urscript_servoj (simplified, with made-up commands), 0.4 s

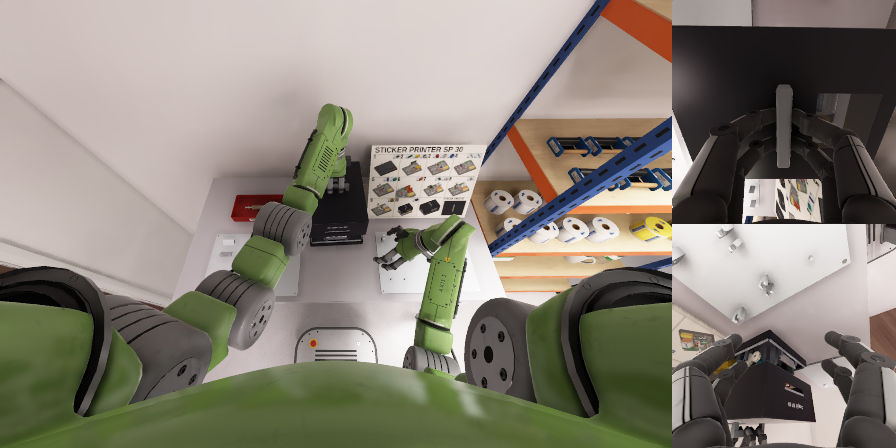R joints 16 -30 38 105 161 130 -25, 400 -172 138, 23 41 -88, -87 50 0, 92, tips 18 -54 146, 18 54 147, -18 54 147, -18 -54 147. L joints -20 31 40 34 131 132 -26, 610 4 207, 0 0 -100, 100 5 0, 9, tips 19 12 146, 18 -13 146, -18 -12 145, -18 13 146. Torso joints 847. Base. Head 0 60. Camera 101 -1 827, 50 0 -87, 0 -100 0
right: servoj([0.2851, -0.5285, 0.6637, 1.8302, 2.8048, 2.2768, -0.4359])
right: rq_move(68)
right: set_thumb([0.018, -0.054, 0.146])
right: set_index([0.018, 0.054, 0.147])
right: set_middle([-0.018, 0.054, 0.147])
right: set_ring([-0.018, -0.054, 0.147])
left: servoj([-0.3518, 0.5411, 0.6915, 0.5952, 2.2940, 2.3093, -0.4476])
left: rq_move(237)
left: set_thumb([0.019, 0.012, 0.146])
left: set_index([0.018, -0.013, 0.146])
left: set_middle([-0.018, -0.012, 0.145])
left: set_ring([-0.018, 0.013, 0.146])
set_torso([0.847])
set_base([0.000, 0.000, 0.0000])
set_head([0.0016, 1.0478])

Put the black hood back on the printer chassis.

right: servoj([0.2855, -0.5296, 0.6635, 1.8313, 2.8052, 2.2762, -0.4361])
right: set_thumb([0.018, -0.055, 0.146])
left: servoj([-0.3532, 0.5385, 0.6693, 0.6066, 2.3118, 2.2826, -0.4283])
left: rq_move(255)
left: set_thumb([0.019, -0.018, 0.128])
left: set_index([0.018, 0.030, 0.115])
left: set_middle([-0.018, 0.029, 0.117])
left: set_ring([-0.018, -0.028, 0.117])
set_base([0.000, 0.000, 0.0001])
